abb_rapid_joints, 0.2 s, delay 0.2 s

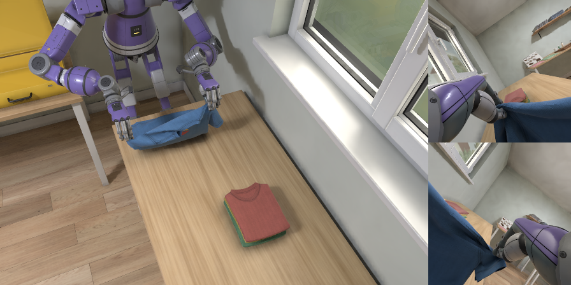R joints 59 52 -58 115 -10 -56 76, 582 -190 943, 57 0 -82, 82 1 57, 0, tips 13 48 123, 22 47 124, 3 54 128, -13 47 121. L joints 50 26 -29 114 -6 -65 45, 610 143 1006, 57 -4 -82, -82 -9 -56, 0, tips 17 -39 125, 21 -52 126, 7 -50 125, -12 -47 122. Torso joints 455. Base. Camera 1525 -274 2013, -57 27 -77, 40 92 3
T_ROB_R: MoveAbsJ [59.3,51.9,-57.6,114.8,-10.1,-55.5,75.9], vmax, fine, tool0;
T_ROB_R: g_MoveTo 0.0;
T_ROB_R: Set_thumb [12.6,48.4,122.7];
T_ROB_R: Set_index [21.6,46.7,124.4];
T_ROB_R: Set_middle [2.9,53.5,127.6];
T_ROB_R: Set_ring [-13.0,47.3,121.2];
T_ROB_L: MoveAbsJ [49.7,25.6,-28.6,114.3,-5.5,-64.9,45.2], vmax, fine, tool0;
T_ROB_L: g_MoveTo 0.0;
T_ROB_L: Set_thumb [16.6,-38.7,125.0];
T_ROB_L: Set_index [21.2,-52.3,126.2];
T_ROB_L: Set_middle [7.0,-50.0,125.1];
T_ROB_L: Set_ring [-12.4,-46.8,121.9];
Set_torso [455.0];
Set_base [0.0,0.0,0.0];

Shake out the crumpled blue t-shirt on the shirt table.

T_ROB_R: MoveAbsJ [56.2,54.2,-57.0,119.7,-11.8,-57.9,77.1], vmax, fine, tool0;
T_ROB_R: Set_thumb [19.7,80.0,103.7];
T_ROB_R: Set_index [18.2,27.8,114.0];
T_ROB_R: Set_middle [5.0,37.7,119.0];
T_ROB_R: Set_ring [-12.9,47.7,121.6];
T_ROB_L: MoveAbsJ [46.5,26.8,-28.0,119.9,-6.3,-67.4,45.5], vmax, fine, tool0;
T_ROB_L: Set_thumb [19.9,-78.3,103.3];
T_ROB_L: Set_index [18.7,-26.4,112.9];
T_ROB_L: Set_middle [5.1,-39.8,118.9];
Set_base [23.0,0.0,0.0];
